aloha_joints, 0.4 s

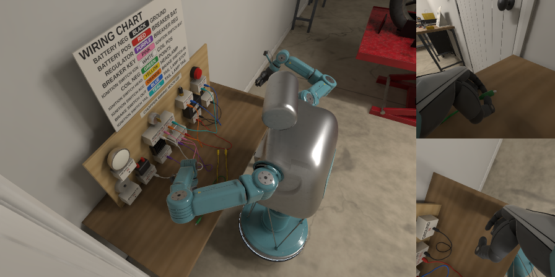R joints 146 116 -116 113 -81 86 -71, 393 -457 967, 44 80 -41, 9 -49 -87, 10, tips 17 29 107, 18 65 108, 7 43 74. L joints 108 49 -124 115 -91 107 63, 376 384 838, 22 53 -82, 96 -28 8, 2, tips 18 -34 106, 19 -58 108, 7 -45 64. Torso joints 228. Base. Camera 15 678 1927, 35 -52 -78, -87 -49 -6
[1.880, 0.857, -2.160, 2.002, -1.587, 1.860, 1.094, 0.02, 0.018, -0.034, 0.106, 0.019, -0.058, 0.108, 0.007, -0.045, 0.064, 2.547, 2.023, -2.023, 1.966, -1.413, 1.497, -1.237, 0.11, 0.017, 0.029, 0.107, 0.018, 0.065, 0.108, 0.007, 0.043, 0.074, 0.228, 0.000, 0.000, 0.000]

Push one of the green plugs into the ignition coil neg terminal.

[1.974, 0.940, -2.183, 2.081, -1.806, 1.816, 0.859, 0.00, 0.019, -0.037, 0.105, 0.019, -0.055, 0.106, 0.007, -0.044, 0.065, 2.546, 2.023, -2.024, 1.966, -1.414, 1.496, -1.237, 0.11, 0.018, 0.029, 0.106, 0.017, 0.065, 0.108, 0.007, 0.043, 0.074, 0.228, 0.000, 0.000, 0.000]
